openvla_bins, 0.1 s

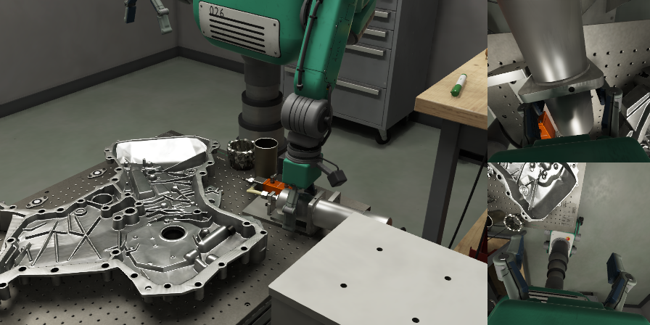R -221 -308 1329, 0 88 48, -72 -33 61, 116. L 110 108 1156, -3 90 44, -52 36 -77, 74. Camera 669, 0 -88 -48

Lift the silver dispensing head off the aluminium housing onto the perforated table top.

128 128 128 128 128 128 255 128 127 127 128 128 128 184
